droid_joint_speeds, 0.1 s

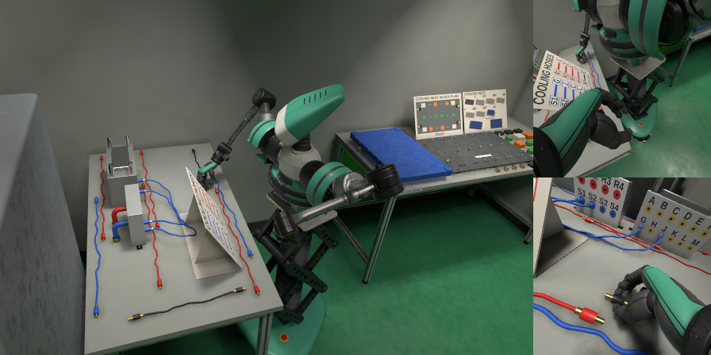R joints 65 128 -119 117 19 15 77, 188 -495 867, 15 29 -94, 96 -27 7, 16, tips 15 30 125, 24 60 125, 7 61 125, -10 40 66, -22 39 60. L joints -2 132 0 117 -20 88 94, 254 291 1143, -35 20 -92, 32 94 9, 29, tips 15 -25 124, 24 -69 125, 7 -68 125, -10 -40 66, -21 -39 60. Torso joints 320. Base. Camera 977 1014 2093, -51 -65 -56, -82 57 8

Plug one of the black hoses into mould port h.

[-0.01, 0.01, 0.01, 0.02, 0.00, -0.01, 0.00, 1.00, 0.004, 0.059, -0.024, -0.006, -0.036, -0.016, 0.001, -0.026, -0.014, 0.000, 0.000, -0.010, 0.000, 0.000, 0.000, -0.01, 0.00, 0.00, 0.00, 0.00, 0.00, 0.00, 0.70, 0.000, 0.000, 0.000, 0.000, 0.000, 0.000, 0.000, 0.000, 0.000, 0.000, 0.000, 0.000, 0.000, 0.000, 0.000, 0.000, 0.000, 0.000, 0.00]
